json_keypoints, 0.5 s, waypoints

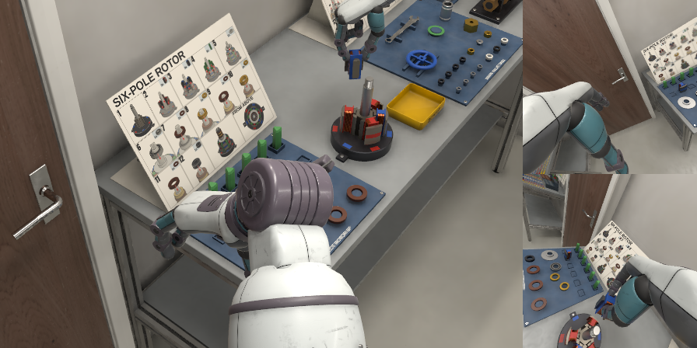R 714 -399 273, -6 6 -100, 86 52 -2, 9, tips 22 38 153, 23 79 154, 9 55 79. L 585 357 437, 0 0 -100, -100 0 0, 119, tips 21 14 152, 30 -130 154, 6 -130 154. Camera 219 851 1242, 36 -60 -72, -86 -51 0
{"right": {"points": [721.2, -406.0, 392.6, 701.7, -406.9, 273.3, 726.4, -391.9, 272.6], "thumb": [21.6, 37.9, 152.6], "index": [23.3, 79.1, 154.3], "middle": [8.8, 55.3, 78.6]}, "left": {"points": [585.4, 356.7, 556.7, 515.9, 356.6, 436.7, 654.9, 356.7, 436.6], "thumb": [21.4, 13.5, 151.9], "index": [29.9, -129.6, 153.6], "middle": [5.8, -130.1, 154.5]}}

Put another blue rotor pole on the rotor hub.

{"right": {"points": [735.4, -468.4, 337.8, 718.1, -467.2, 218.7, 730.7, -451.7, 218.7], "thumb": [23.8, 58.4, 146.4], "index": [26.5, 58.9, 147.9], "middle": [8.8, 55.4, 78.6]}, "left": {"points": [585.4, 356.5, 556.9, 515.9, 356.6, 436.9, 654.9, 356.5, 436.9]}}
